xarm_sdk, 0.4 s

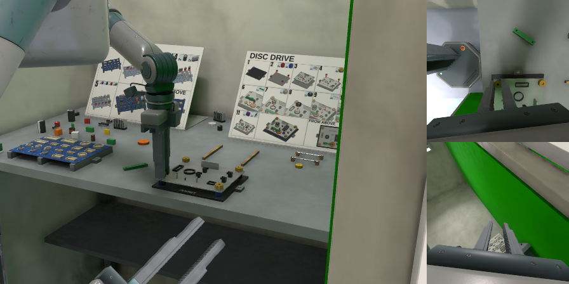R 221 -215 169, 81 36 46, 59 -43 -69, 30. L 300 357 41, 1 -1 -100, 60 80 0, 18. Base. Camera 23 -802 512, 32 89 -31, 94 -33 1
right.set_servo_cartesian([220.6, -214.6, 169.5, -56.1, -34.1, -86.4])
right.set_gripper_position(200)
left.set_servo_cartesian([300.5, 356.6, 40.6, -179.9, 0.5, 143.2])
left.set_gripper_position(118)
base.move(0.0, 0.0, 0.0)

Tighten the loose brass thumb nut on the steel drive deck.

right.set_servo_cartesian([220.4, -214.7, 169.5, -56.1, -34.1, -86.4])
left.set_servo_cartesian([300.2, 357.1, 40.9, -180.1, 0.0, 76.2])
left.set_gripper_position(0)
base.move(-0.1, 0.1, 0.0)
